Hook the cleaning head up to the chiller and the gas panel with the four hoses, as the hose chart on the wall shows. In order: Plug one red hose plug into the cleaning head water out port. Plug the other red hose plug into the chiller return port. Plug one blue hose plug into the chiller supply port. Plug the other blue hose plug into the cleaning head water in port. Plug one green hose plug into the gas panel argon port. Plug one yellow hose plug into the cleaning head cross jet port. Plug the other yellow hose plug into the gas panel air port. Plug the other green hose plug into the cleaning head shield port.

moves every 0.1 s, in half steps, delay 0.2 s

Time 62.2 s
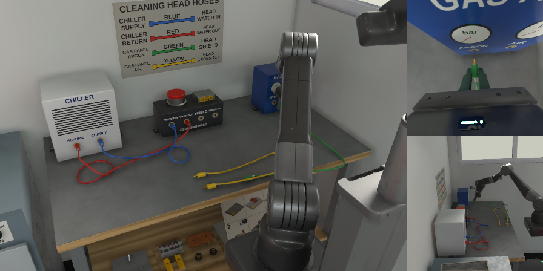C533 R585692592484591537592500540015e567592493

R498498502
R497498507
R495498513498500500500
R493498515
R493496513
R494496509
R495498507
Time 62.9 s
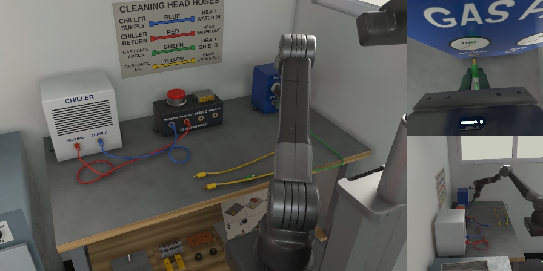C533 R584692595484592536592500540014e567594495

R494498509
R493498513
R491498517
R488498518
R490498519
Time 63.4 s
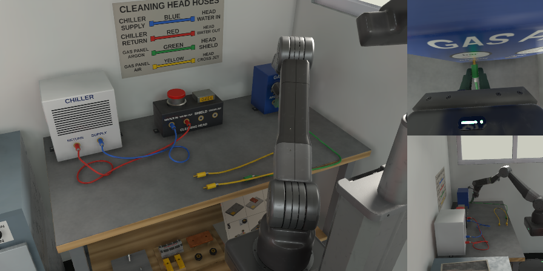C533 R583692598484592536592500540014e566596497

R490500520
R490500519
R495498507
R498498498
R501498492
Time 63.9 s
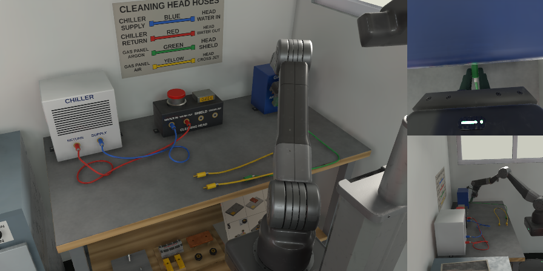C533 R582692600484592535592501540014e565598499

hold
hold
R499498496500500500519
hold
R498498498
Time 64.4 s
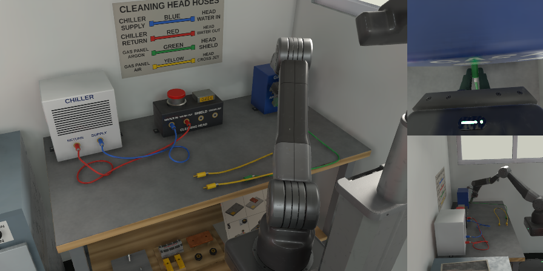C533 R582692600484592537592500540014e565597498

hold
R498498498
hold
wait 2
R500484492
R501470484
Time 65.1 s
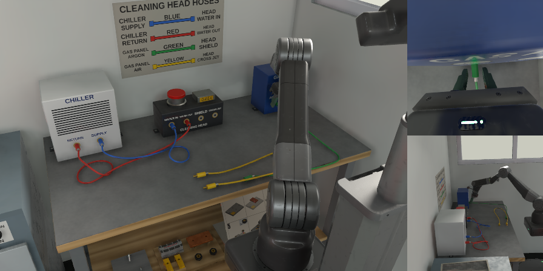C533 R582692599484592536592500540033e566597498

R500454467
R494448448500498500500
R482452425500486500500
R467466408500474500500
R455480404498468500500
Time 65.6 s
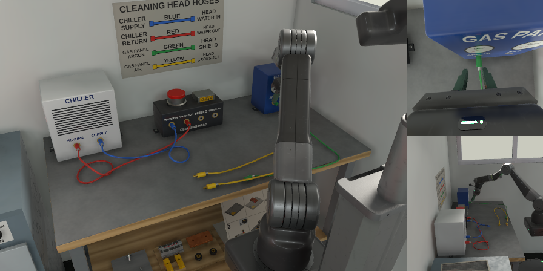C533 R581682591483592536591500542033e565589491

R445488404498468500500
R439494405498468500500
R437498404498466500500
R437500404498466500500
R436500406500468500500
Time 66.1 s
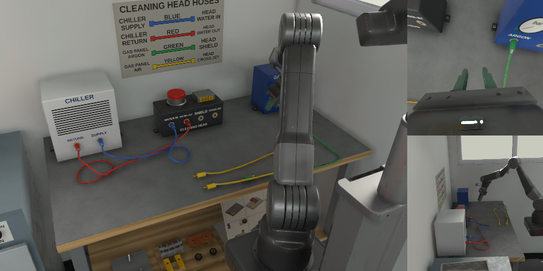C533 R567678566474592530575500566033e561574475

R436498406500468500500
R434500406498466500500
R434500408498466500500
R434502408498468500500
R436502406498468500500
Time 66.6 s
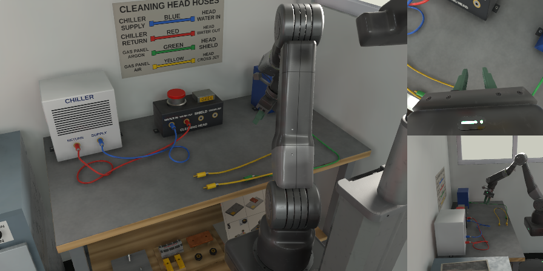C533 R550679541467592520551499586033e556565460

R438504409498468500500
R438506409500468500500
R436506408500468500500
R438508407498468500500
R440510407498468500500
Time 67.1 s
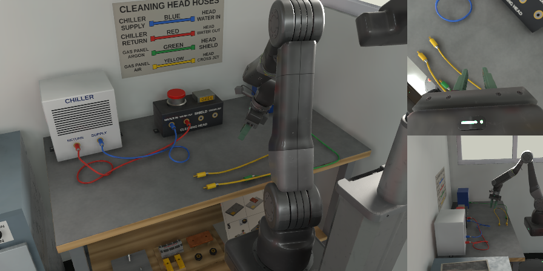C533 R533680516463592510524499597033e551559446

R440514409500466500500
R440516409500466500500
R443520412498468500500
R450522419498470500500
R460520431500470502500
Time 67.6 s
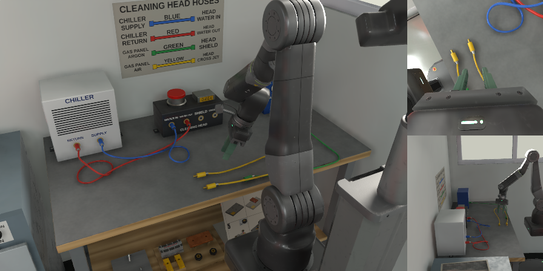C533 R517684491463593498493500600033e546556435

R468518445500472502500
R478514463500478500500
R486510477498486500500
R494504489
R499500496500498500500
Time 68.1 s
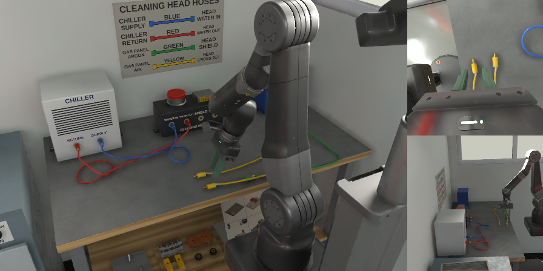C533 R508689476465593489469500595033e542556433

hold
hold
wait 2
R502500500
R502502502
hold
